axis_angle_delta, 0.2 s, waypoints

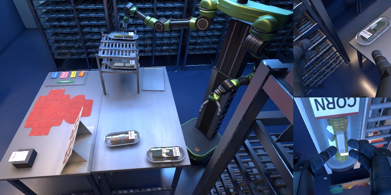R 455 -899 526, 32 -1 -95, 45 88 15, 20, tips 0 -18 144, 12 19 146, -12 19 146. L 381 246 324, 73 46 -51, 32 -88 -34, 116, tips 0 68 146, 12 -66 147, -12 -66 147. Base. Camera 1218 717 1289, -39 -61 -69, -84 54 0

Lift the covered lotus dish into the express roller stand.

right position: -0.1 0.0 0.1; gripper: 2.5; thumb: 0.0 -0.3 0.1; index: 0.0 0.2 0.1; middle: 0.0 0.1 0.0
left position: 0.0 0.0 0.0; rotation: -0.95 -0.28 -0.12 0.1; gripper: 11.6; thumb: 0.0 -0.1 0.0; index: 0.0 0.0 0.0; middle: 0.0 0.0 0.0
base: 0.0 0.0 0.0
